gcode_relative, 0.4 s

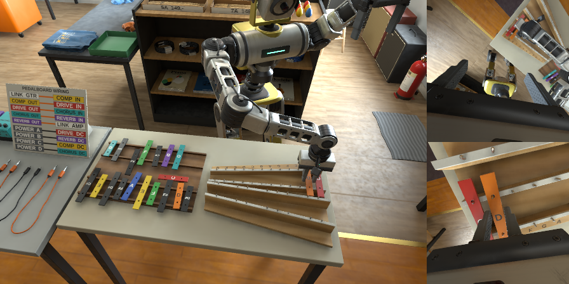R 476 -8 54, 0 0 -100, -47 -88 0, 25. L 384 122 537, 0 0 -100, 0 -100 0, 110. Base. Camera 944 -542 852, -67 24 -70, 34 94 0

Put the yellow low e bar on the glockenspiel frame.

T1 G91 G1 X-12.1 Y-42.1 Z39.2 A0.0 B0.0 C0.0 S31.4
